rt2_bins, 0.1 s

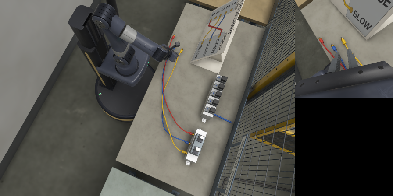R 339 132 943, 21 57 -80, 94 -34 0, 22. Base. Camera 502 -540 2292, -14 24 -96, 91 41 -3

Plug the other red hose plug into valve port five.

0 120 147 126 127 128 139 203 128 128 128
